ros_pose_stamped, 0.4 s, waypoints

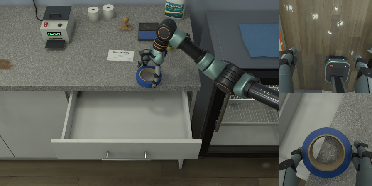R 586 -593 200, 29 15 -95, 44 -90 0, 108, tips 0 -58 150, 12 74 147, -12 61 150. L 657 237 118, 0 0 -100, 0 -100 0, 126, tips 0 75 145, 12 -74 147, -12 -74 147. Camera 602 325 1172, 2 -64 -77, -100 -1 -1
right_pose: {position: {x: 0.5856, y: -0.5932, z: 0.2005}, orientation: {x: -0.961, y: -0.223, z: -0.161, w: 0.038}}
right_gripper: {position: 0.1083}
right_thumb: {thumb_x: 0.0000, thumb_y: -0.0582, thumb_z: 0.1501}
right_index: {index_x: 0.0115, index_y: 0.0736, index_z: 0.1470}
right_middle: {middle_x: -0.0115, middle_y: 0.0609, middle_z: 0.1499}
left_pose: {position: {x: 0.6570, y: 0.2367, z: 0.1180}, orientation: {x: -1.000, y: 0.000, z: 0.001, w: 0.001}}
left_gripper: {position: 0.1261}
left_thumb: {thumb_x: 0.0000, thumb_y: 0.0751, thumb_z: 0.1454}
left_index: {index_x: 0.0115, index_y: -0.0741, index_z: 0.1465}
left_middle: {middle_x: -0.0115, middle_y: -0.0741, middle_z: 0.1465}

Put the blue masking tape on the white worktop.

right_pose: {position: {x: 0.5161, y: -0.6559, z: 0.1955}, orientation: {x: -0.963, y: -0.216, z: -0.159, w: 0.037}}
right_gripper: {position: 0.0934}
right_thumb: {thumb_x: 0.0000, thumb_y: -0.0358, thumb_z: 0.1521}
right_index: {index_x: 0.0115, index_y: 0.0745, index_z: 0.1470}
right_middle: {middle_x: -0.0115, middle_y: 0.0281, middle_z: 0.1512}
left_pose: {position: {x: 0.6568, y: 0.2367, z: 0.1184}, orientation: {x: -1.000, y: 0.000, z: 0.001, w: 0.001}}
